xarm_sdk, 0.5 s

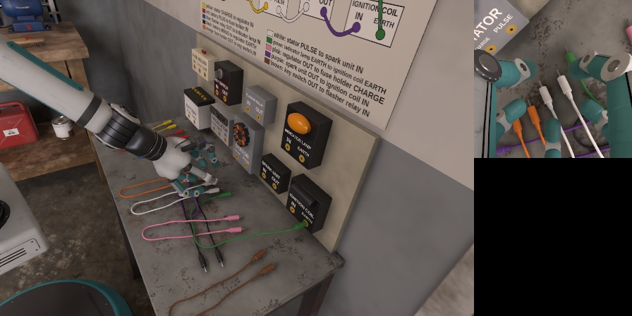R 514 -241 69, 67 -23 -71, -67 23 -71, 60, tips 0 -38 146, 36 -12 146, 22 31 146, -23 31 146, -36 -12 146. Base. Camera 145 -693 553, 59 55 -59, 71 -70 5
arm.set_servo_cartesian([513.6, -240.7, 69.2, -134.9, -0.2, -109.0])
arm.set_gripper_position(324)
arm.move_thumb(0.0, -38.2, 146.2)
arm.move_index(35.8, -11.9, 146.3)
arm.move_middle(21.9, 30.9, 146.1)
arm.move_ring(-22.6, 30.8, 146.2)
arm.move_little(-35.6, -11.6, 146.2)
base.move(0.0, 0.0, 0.0)

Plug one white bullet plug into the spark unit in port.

arm.set_servo_cartesian([513.5, -241.3, 70.7, -134.9, -0.2, -109.0])
arm.set_gripper_position(325)
arm.move_thumb(0.0, -38.3, 146.2)
arm.move_index(35.9, -12.0, 146.2)
arm.move_middle(21.9, 31.0, 146.1)
arm.move_ring(-22.6, 31.0, 146.1)
arm.move_little(-35.8, -11.5, 146.2)
